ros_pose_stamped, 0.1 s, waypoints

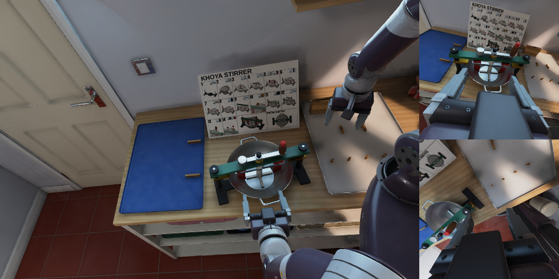R 175 -404 287, 0 0 -100, -100 6 0, 76. L 381 -131 229, 29 -87 -40, -95 -32 0, 94. Base. Camera 339 147 937, 29 -52 -80, -95 -26 -18
right_pose: {position: {x: 0.1751, y: -0.4036, z: 0.2873}, orientation: {x: 0.686, y: -0.727, z: 0.001, w: 0.002}}
right_gripper: {position: 0.0756}
left_pose: {position: {x: 0.3806, y: -0.1314, z: 0.2285}, orientation: {x: 0.677, y: -0.489, z: 0.447, w: 0.320}}
left_gripper: {position: 0.0938}
base: {forward: 0.0000, left: 0.0000, turn_left: 0.000}

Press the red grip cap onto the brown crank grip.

right_pose: {position: {x: 0.1944, y: -0.3982, z: 0.2873}, orientation: {x: 0.654, y: -0.757, z: -0.001, w: -0.002}}
right_gripper: {position: 0.0726}
left_pose: {position: {x: 0.3808, y: -0.1308, z: 0.2283}, orientation: {x: 0.679, y: -0.489, z: 0.445, w: 0.318}}
base: {forward: -0.0008, left: -0.0002, turn_left: 0.000}
